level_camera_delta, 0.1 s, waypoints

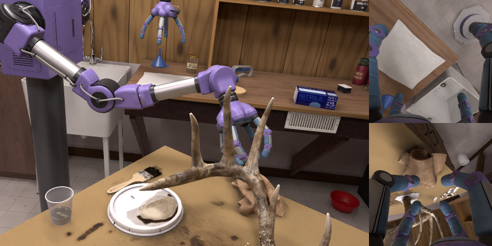R 252 477 858, 41 74 -53, 72 -62 -30, 65, tips 0 -42 179, 42 0 179, 0 42 179, -42 0 179. L -87 286 1712, 0 100 0, -10 0 -100, 195, tips 0 110 179, 110 0 179, 0 -110 179, -110 0 179. Camera 583, 4 41 91, 100 -9 0

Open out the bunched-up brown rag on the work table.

R504510491486486511500t500500500i500500500m500501500r500500500 L500500500
